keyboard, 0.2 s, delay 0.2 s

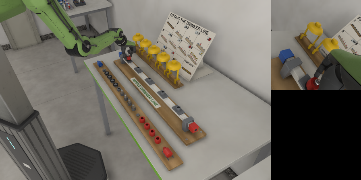R -88 686 1174, 0 100 0, 61 0 79, 19, tips 15 23 125, 15 70 125, 6 44 74, -10 40 66. Base. Camera 786, -4 63 77, 100 7 0

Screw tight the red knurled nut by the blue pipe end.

> a1 k2 q6 l3
